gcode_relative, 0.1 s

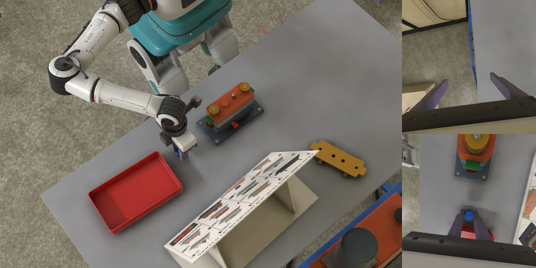R 437 -372 956, 0 0 -100, 100 -5 0, 27. L 494 453 1059, 0 0 -100, 0 -100 0, 128. Base. Camera 1082 -727 2562, -36 24 -90, 65 76 -6

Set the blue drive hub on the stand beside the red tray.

T1 G91 G1 X0.5 Y0.3 Z-6.0 A0.0 B0.0 C0.0 S0.0
